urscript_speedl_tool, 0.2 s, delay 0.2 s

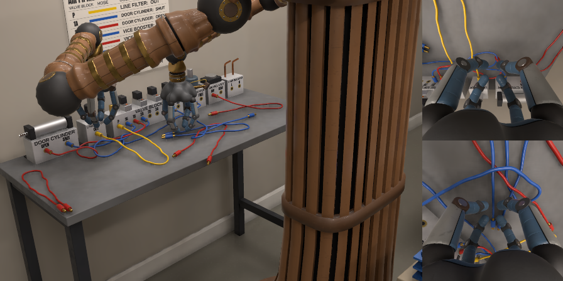R -145 734 1839, 0 100 0, -44 0 -90, 33, tips 0 -26 179, 27 0 179, 0 27 179, -27 0 179. L -402 618 1639, -3 100 3, -4 3 -100, 33, tips 0 26 179, 26 0 179, 0 -27 179, -27 0 179. Base. Camera 766, -2 40 92, 100 4 0

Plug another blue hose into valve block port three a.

speedl(in_tool([-0.047, -0.027, 0.008, 0.03, -0.02, 0.16]), a=5) # right
rq_move(212) # right
set_thumb([0.000, 0.000, 0.000]) # right
set_index([0.000, 0.000, 0.000]) # right
set_middle([0.000, 0.000, 0.000]) # right
set_ring([0.000, 0.000, 0.000]) # right
speedl(in_tool([0.000, 0.000, 0.000, 0.00, 0.00, 0.00]), a=5) # left
rq_move(212) # left
set_thumb([0.000, 0.000, 0.000]) # left
set_index([0.000, 0.000, 0.000]) # left
set_middle([0.000, 0.000, 0.000]) # left
set_ring([0.000, 0.000, 0.000]) # left
set_base([0.000, 0.000, 0.00])
